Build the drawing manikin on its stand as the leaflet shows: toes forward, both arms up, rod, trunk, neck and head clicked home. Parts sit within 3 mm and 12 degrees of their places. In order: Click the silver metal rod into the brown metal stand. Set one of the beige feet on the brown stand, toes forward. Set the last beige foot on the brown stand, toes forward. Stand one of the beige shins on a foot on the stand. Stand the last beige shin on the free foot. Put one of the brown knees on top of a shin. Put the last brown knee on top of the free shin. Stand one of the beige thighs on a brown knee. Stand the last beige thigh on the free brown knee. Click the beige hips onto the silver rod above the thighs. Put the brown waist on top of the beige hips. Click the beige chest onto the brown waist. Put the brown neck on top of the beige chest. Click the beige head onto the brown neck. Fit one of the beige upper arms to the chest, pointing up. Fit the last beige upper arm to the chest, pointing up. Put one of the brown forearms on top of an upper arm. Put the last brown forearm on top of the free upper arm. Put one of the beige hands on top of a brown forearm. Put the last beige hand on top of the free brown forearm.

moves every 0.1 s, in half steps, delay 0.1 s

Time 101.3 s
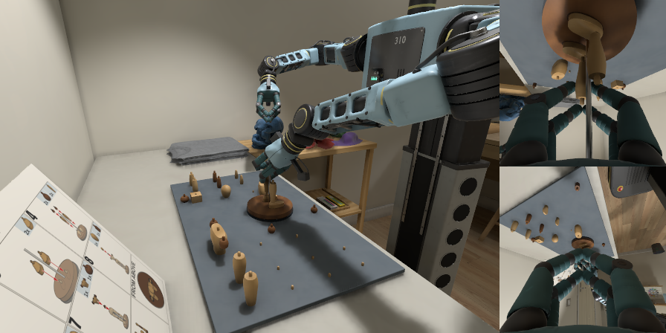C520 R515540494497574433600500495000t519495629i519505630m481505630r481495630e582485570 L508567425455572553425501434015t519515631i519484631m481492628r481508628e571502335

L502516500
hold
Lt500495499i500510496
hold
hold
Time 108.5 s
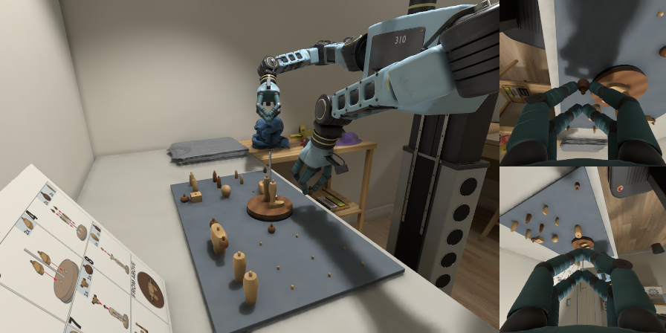C520 R515540494497574433600500495000t519495629i519505630m481505630r481495630e582485570 L535571418483594530413500451013t519515631i519486631m481493629r481507629e570494334

L441384499500512500500
L433388499500512500500
L425410500500512500500
L418444499502510500500
L431496499502510500500e471498530
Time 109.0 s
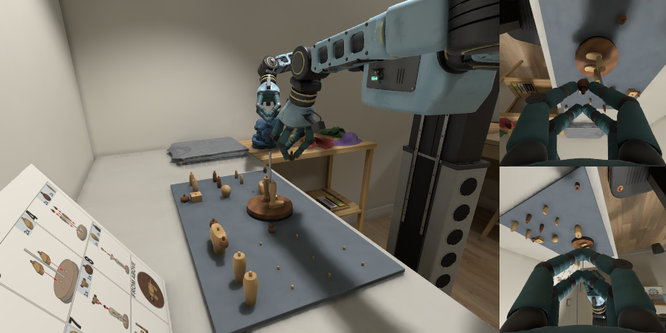C520 R515540494497574433600500495000t519495629i519505630m481505630r481495630e582485570 L521547418486594531409500459013t519515631i519486631m481493629r481507629e568484336

L455548498e474518525
Re498504500 L481578497500504502500
L497586496
L504570497
L504540497
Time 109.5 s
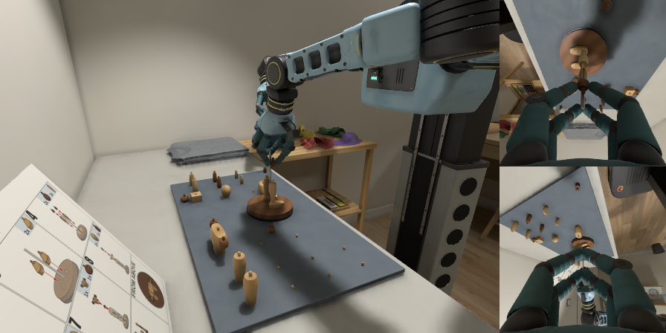C520 R515540494497574433600500495000t519495629i519505630m481505630r481495630e582485570 L512555418488594532407501464013t519515631i519486631m481493629r481507629e564488341

hold
hold
hold
hold
L502506500
L502514500
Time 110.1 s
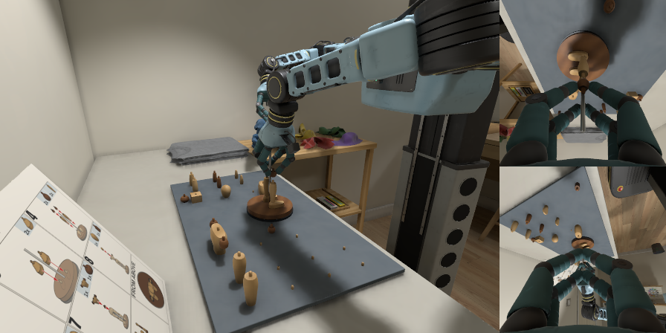C520 R515540494497574433600500495000t519495629i519505630m481505630r481495630e582485570 L512560418488594532407500464013t519515631i519486631m481493629r481507629e564490341

L502518500
L502520500
L502518498
L502514498
L502508498
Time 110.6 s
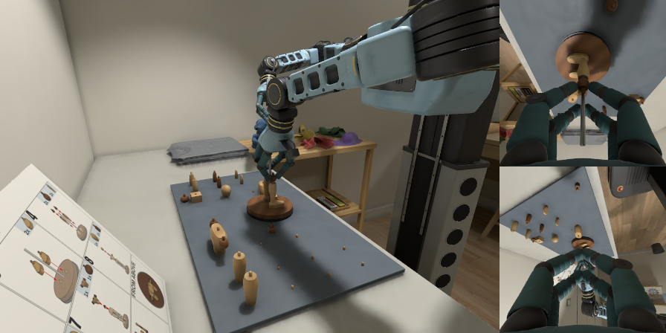C520 R515540494497574433600500495000t519495629i519505630m481505630r481495630e582485570 L512564418488594532407500464013t519515631i519486631m481493629r481507629e563492341

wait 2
Lt500497499i500506498m500501500
Lt500499500i500502500r500499500
Lt500501500i500499500m500499500r500501500
Lt500503500i500497500m500497500r500503500
Lt500505500i500495500m500495500r500506500
Lt500506500i500493500m500490501r500511501
